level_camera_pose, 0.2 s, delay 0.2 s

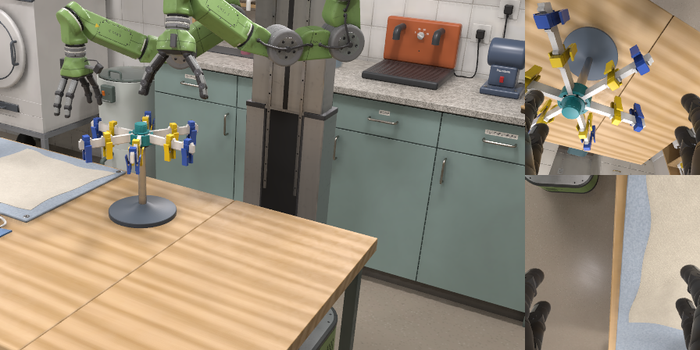R -510 576 1867, 0 100 0, -40 0 -91, 126, tips 18 -74 147, 18 74 147, -18 74 147, -18 -74 147. L -196 439 1573, -2 95 -31, 100 0 -6, 126, tips 18 74 147, 18 -74 147, -18 -74 147, -18 74 147. Base. Camera 741, 2 38 92, 100 -5 0
R372644717500600500460500409126t500500500i500500500m500500500r500500500 L451610643498595469600500494126t500500500i500500500m500500500r500500500 B500500500

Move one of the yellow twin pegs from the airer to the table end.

L451610644498595469600500494126 B519527500
